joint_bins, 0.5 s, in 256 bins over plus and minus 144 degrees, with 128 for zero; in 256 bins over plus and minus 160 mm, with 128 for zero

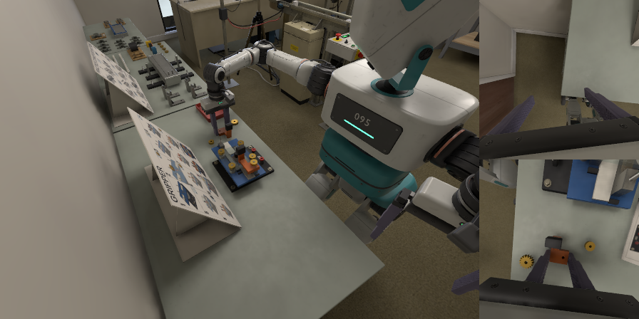R joints 103 86 -97 109 93 -95 -66, 375 -451 18, 0 0 -100, 100 -1 0, 45. L joints 136 62 -100 112 -58 110 -113, 346 293 207, 0 0 -100, 23 -97 0, 128. Torso joints 264. Base. Camera 684 266 651, -32 -60 -73, -85 52 -5

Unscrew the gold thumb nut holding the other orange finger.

129 128 130 128 129 125 128 113 128 128 128 128 128 128 128 255 128 128 128 128
